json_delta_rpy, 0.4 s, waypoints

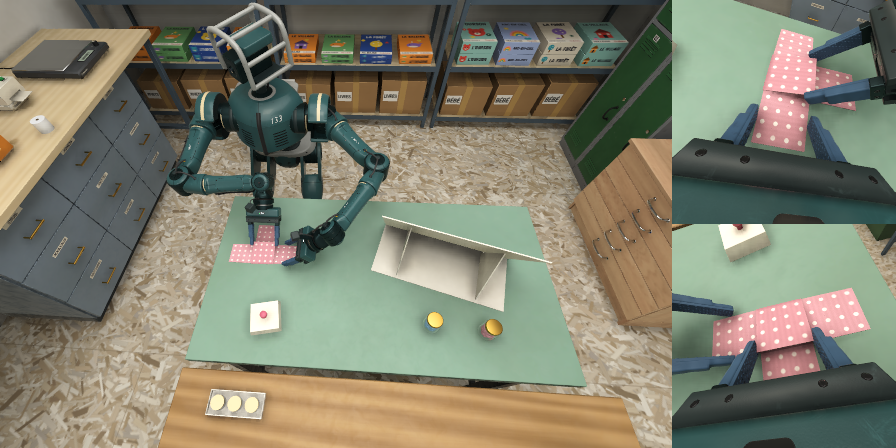R 525 50 880, 71 0 -70, 0 -100 0, 75. L 560 135 875, 2 -77 -64, -100 -2 0, 70. Base. Camera 1032 356 1805, -54 -6 -84, -6 100 -3

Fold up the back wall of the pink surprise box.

{"right": {"position": {"x": 3.5, "y": 0.7, "z": 4.2}, "rotation": {"roll": -0.1, "pitch": 0.3, "yaw": 0.2}, "grip": 0.66}, "left": {"position": {"x": -0.5, "y": -1.2, "z": -2.1}, "rotation": {"roll": 0.0, "pitch": 0.2, "yaw": -0.5}, "grip": 0.54}, "base": {"forward": 0.1, "left": -0.1, "turn_left": 0.0}}
